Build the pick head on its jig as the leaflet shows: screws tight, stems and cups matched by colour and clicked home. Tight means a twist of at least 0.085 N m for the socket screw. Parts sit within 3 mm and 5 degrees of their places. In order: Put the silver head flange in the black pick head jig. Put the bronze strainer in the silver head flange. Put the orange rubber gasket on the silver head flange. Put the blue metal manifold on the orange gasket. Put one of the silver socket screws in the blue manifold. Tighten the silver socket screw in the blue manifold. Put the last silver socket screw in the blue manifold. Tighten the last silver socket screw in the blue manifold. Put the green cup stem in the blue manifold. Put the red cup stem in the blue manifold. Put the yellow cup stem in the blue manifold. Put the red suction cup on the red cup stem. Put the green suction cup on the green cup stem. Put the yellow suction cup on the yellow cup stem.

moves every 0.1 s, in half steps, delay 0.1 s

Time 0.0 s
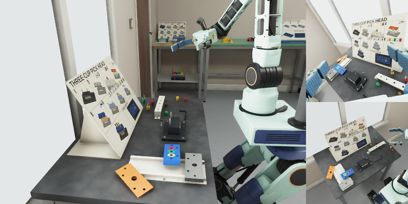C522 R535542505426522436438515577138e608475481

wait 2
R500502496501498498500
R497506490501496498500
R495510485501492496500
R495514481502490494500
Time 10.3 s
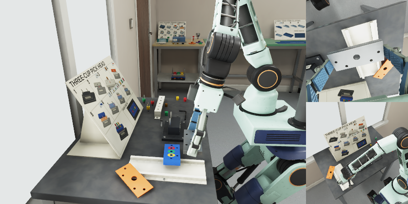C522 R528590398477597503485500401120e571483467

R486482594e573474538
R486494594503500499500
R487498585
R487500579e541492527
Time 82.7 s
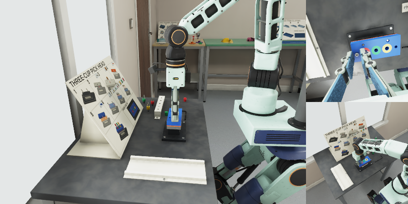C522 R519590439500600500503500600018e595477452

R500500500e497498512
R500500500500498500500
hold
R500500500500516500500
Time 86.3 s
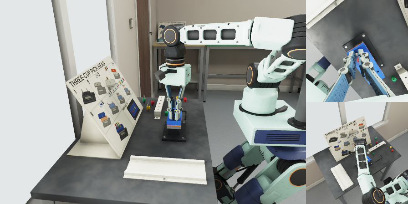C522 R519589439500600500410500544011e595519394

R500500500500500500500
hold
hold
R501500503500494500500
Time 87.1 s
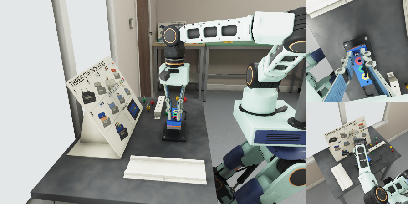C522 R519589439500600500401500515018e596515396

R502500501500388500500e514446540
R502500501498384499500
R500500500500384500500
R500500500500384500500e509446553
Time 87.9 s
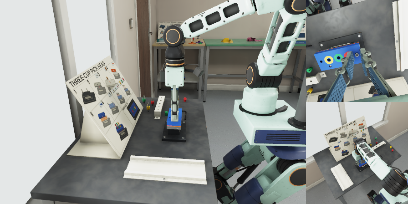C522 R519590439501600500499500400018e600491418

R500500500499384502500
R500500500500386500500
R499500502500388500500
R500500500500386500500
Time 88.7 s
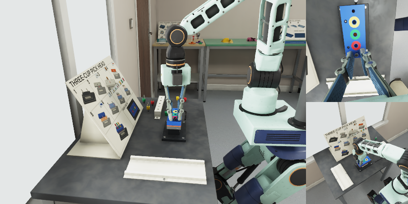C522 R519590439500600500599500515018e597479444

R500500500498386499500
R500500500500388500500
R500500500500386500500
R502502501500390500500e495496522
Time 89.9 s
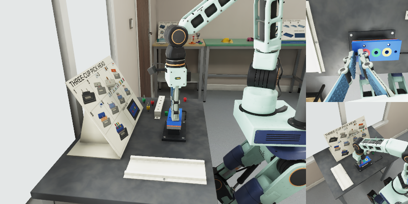C522 R519590439500600500493500600008e594477454

R500500500500504500500
R500500500500526500500
R500500500500552500500e506502481
R500500500502578501500
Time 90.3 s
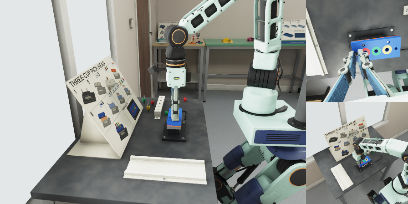C522 R519590439500600500507500600008e594477454

R500498500502598501500
R500498500500608500500
R500498500500610500500
R500498500502608501500e505504476
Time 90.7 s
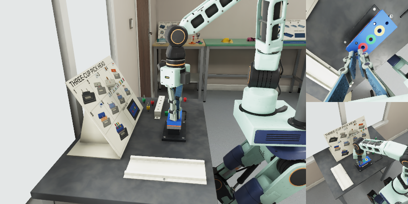C522 R519590439500600499572501569008e596478449

R500498500502610501500
R500498500502612501500
R500498500501610498500e507514462
R500498500501610498500
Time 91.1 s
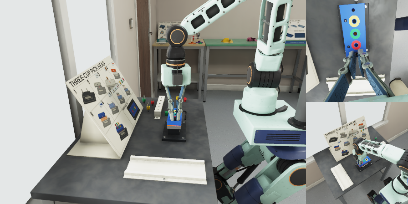C522 R519590439500600500600500494008e598479443

R500498500502610501500
R500498500502610501500
R500498500503608499500e506526442
R500498500501610498500
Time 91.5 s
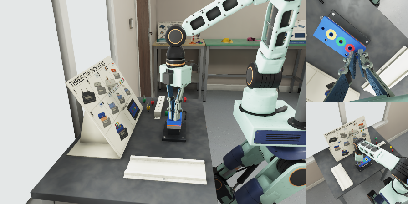C522 R519590439500600500564500423008e599483432

R501498498500610500500
R503498499502612501500
R501498498502610501500
R501498498502610501500
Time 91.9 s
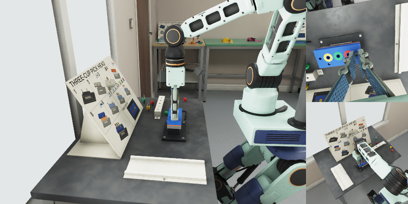C522 R519590439500600500486500401008e600491419

R501498498500610500500
R500498496500610500500
R500498496500610500500e489556446
R500496496500610500500
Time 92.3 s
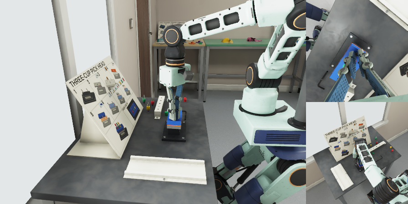C522 R519590439500600500418500443008e599501407

R500496496500608500500
R500496496500610500500e486558460
R498496495500606500500
R498496495500592500500
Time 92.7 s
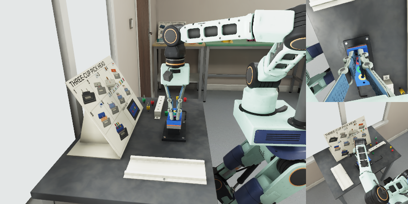C522 R519590439500600500402500522008e597513397

R498496495500566500500e490534481
R497498497499536502500
hold
hold
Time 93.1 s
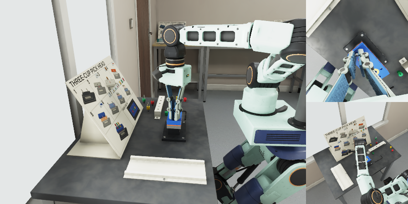C522 R519590439500600500419500559009e594521393

R499498497500500500514
R499498497500500500511
hold
hold
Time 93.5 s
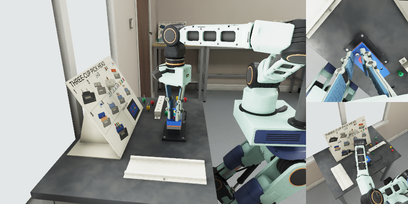C522 R519589439500600500419500559020e595521392

hold
hold
R501472503500492500500
R501446507500480500500
R502452516500452500500
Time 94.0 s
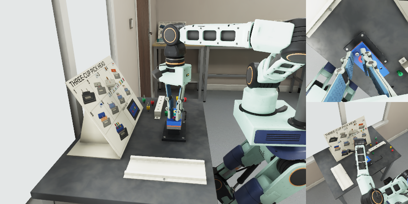C522 R519587439500600500418500557020e595520393

R504474521500426500500e508448533
R505490526498412499500e511448537
R506496528500410500500
R506498528500410500500
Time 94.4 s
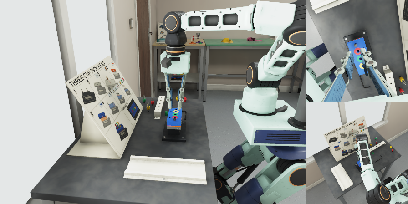C522 R520580443500600500401500512020e597509400

R507498526500410500504
R507500526500410500500e512450550
R507500526502410501500
R506500528502410501497
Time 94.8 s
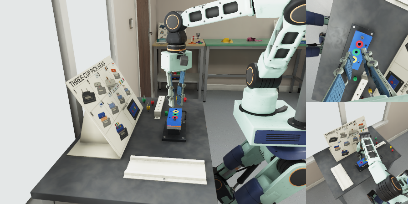C522 R521580449500600499415500447024e600497412

R506498528500410500500
R505498526500410500500e508454570
R506498528500408500500e508462566
R507500526500410500500e504476545
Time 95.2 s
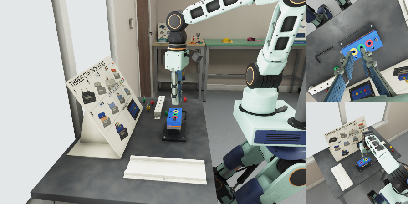C522 R523580455500600500468500405021e602486426

R506500528500410500500e499492519
R504500527502410501500e496502499
R504500527502408501500e496500500
R507500526500408500500e497496507
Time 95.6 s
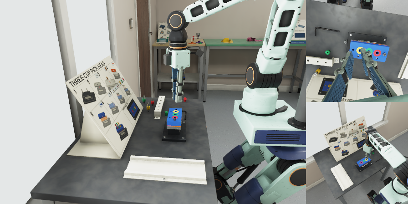C522 R524580461500600500534500406021e603483432

R506502528500410500500e497496512
R507514526500410500500e495492522
R505526526500412500500e496482548
R504540523500428500500e491478559
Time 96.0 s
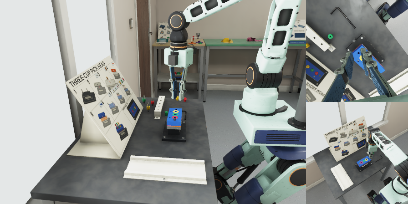C522 R525581467500600500586500448021e602481436

R504552517502448501500
R501554507502474501500
R499546502
R500528500500500500500
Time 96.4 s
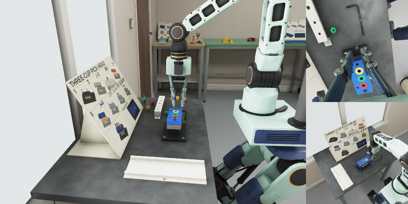C522 R526591471500600500599500486021e598478446

hold
hold
hold
R500518500
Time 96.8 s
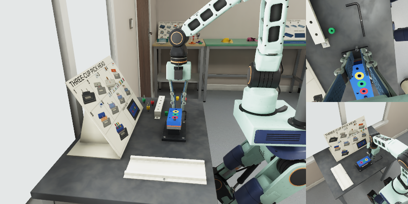C522 R526595471500600500599500486021e596479446

R499536502
R497540501
R497536501
R500522500
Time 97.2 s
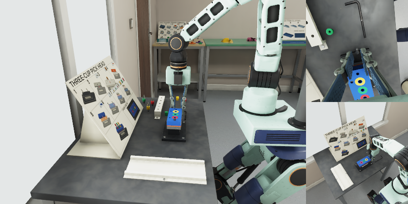C522 R526601471500600500599500486021e592480444

R502510501
hold
hold
R498500499
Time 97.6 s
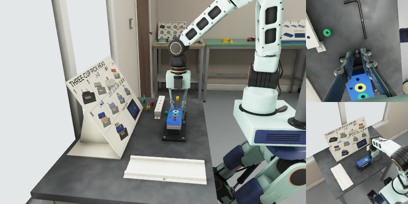C522 R526604471500600500599500486021e590481443

R498500499500500500479
hold
hold
hold
hold
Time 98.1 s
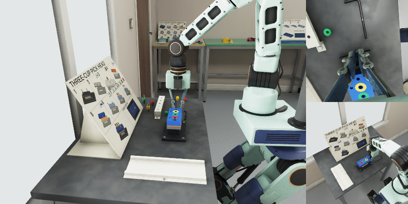C522 R526604471500600500599500486010e590481443

hold
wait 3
R500494500
R500486500
R500472500
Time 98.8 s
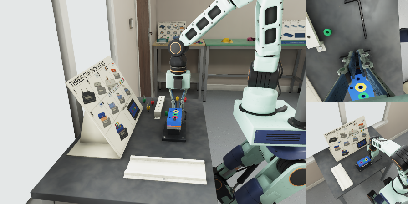C522 R526604471500600500599500486009e590481443

R502460501
R500458500
R500468500
R500484500
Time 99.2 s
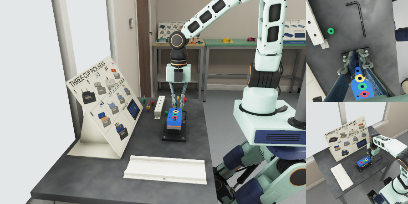C522 R526596471500600500599500486009e596479446

hold
hold
hold
Re503498510
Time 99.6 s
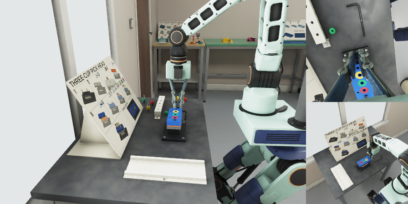C522 R526594471500600500599500486009e597478447

Re505492530
Re505488545
Re506490550
R500494500500496500500e508490549
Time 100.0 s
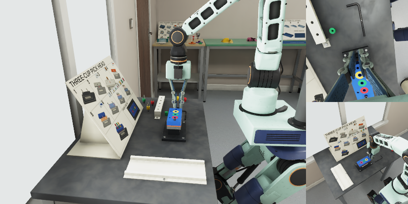C522 R526594471500600500599500486009e597477453

R500472496500482500500e522488569
R499450493499464502500
R497438490501444503500
R497438490501430503500e523508619
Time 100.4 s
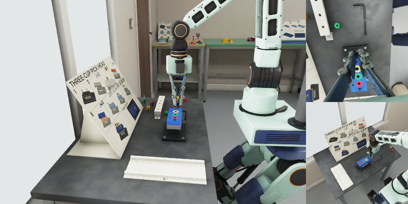C522 R525587470499600500600501505009e602474470

R496454488501422503500
R497478486502420501500
R495496485504420501500e490510541
R495502485503420503500e488512540
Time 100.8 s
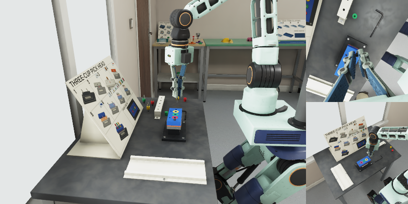C522 R524579467497600500580502560009e605477491

R497506486503420503500e484514545
R496510488503424503500e479516546
R496514490503436503500e481516537
R497512492501452503500e484514528
